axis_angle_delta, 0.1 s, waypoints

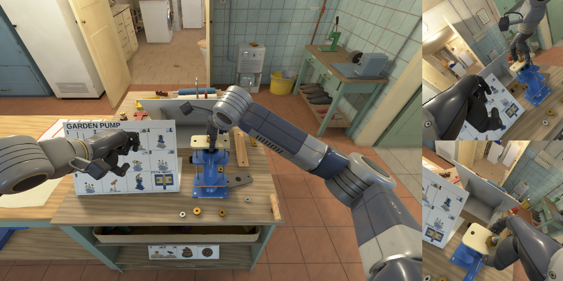R 589 1 276, -2 15 -99, 100 1 -2, 52, tips 15 13 124, 24 79 125, 6 80 125, -10 43 56, -22 42 51. L 459 207 330, 25 -18 -95, -92 26 -29, 20, tips 17 -23 106, 17 -72 108, 6 -43 74, -10 -40 66, -21 -39 60. Base. Head 0 43. Camera 118 1 717, 73 0 -68, 0 -100 0

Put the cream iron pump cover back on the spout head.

right position: 0.1 -0.1 -0.2; gripper: 3.8; thumb: 0.3 3.9 -1.1; index: -0.1 -2.1 -0.4; middle: 0.0 -2.1 -0.6; ring: 0.0 -0.1 0.0; little: 0.1 -0.1 0.1
left position: 0.0 0.0 0.0; rotation: 0.45 -0.41 0.79 0.6; gripper: 2.0; thumb: -0.1 0.2 0.0; index: 0.0 0.0 0.0; middle: 0.0 0.0 0.0; ring: 0.0 0.0 0.0; little: 0.0 0.0 0.0
base: 0.0 0.0 0.0
head: -0.3 -0.1
